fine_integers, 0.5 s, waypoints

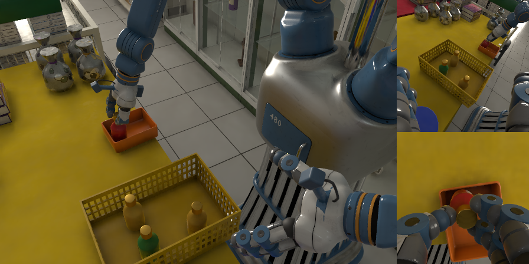R 549 -279 108, 35 -6 -94, -14 -99 1, 12, tips 0 -19 115, 18 17 116, -17 16 117. L 482 264 325, 41 -81 -42, -77 -55 31, 115, tips 0 72 116, 15 -71 117, -15 -71 117. Camera 705 465 726, -35 -63 -69, -87 49 0
54925,-27885,10815,30525,-2201,5535,1244,0,-1866,11481,1779,1672,11619,-1711,1603,11684,48228,26384,32478,20213,-8001,10457,11460,0,7198,11557,1521,-7067,11728,-1519,-7067,11728

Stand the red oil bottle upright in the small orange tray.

54852,-27895,11082,30537,-2220,5494,5166,0,-3803,11580,1499,3765,11714,-1547,3642,11771,48248,26363,32482,20214,-8003,10460,11460,0,7198,11557,1521,-7068,11728,-1519,-7068,11728
